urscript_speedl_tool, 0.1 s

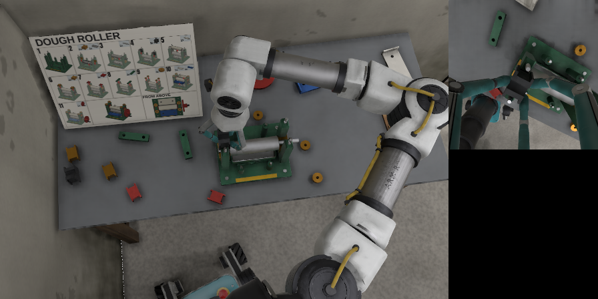R 6 1008 364, -3 100 0, 99 3 11, 27, tips 0 -28 200, 14 8 199, -13 9 199. Base. Camera 1179, 0 95 31, 100 0 0

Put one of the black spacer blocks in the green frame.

speedl(in_tool([0.002, 0.001, 0.067, 0.00, 0.00, 0.00]), a=5)
rq_move(237)
set_thumb([0.000, 0.000, 0.000])
set_index([0.000, 0.000, 0.000])
set_middle([0.000, 0.000, 0.000])
set_base([0.000, 0.000, 0.00])
